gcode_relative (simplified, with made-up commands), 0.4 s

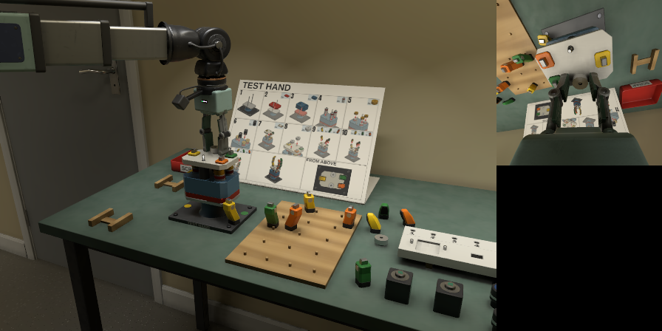R 596 -341 165, 0 0 -100, 20 98 0, 35. Base. Camera -176 -850 456, 82 45 -35, 47 -88 -2

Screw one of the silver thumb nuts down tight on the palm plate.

G91 G1 X0.8 Y1.1 Z-0.1 A0.0 B0.0 C49.6 S35.4
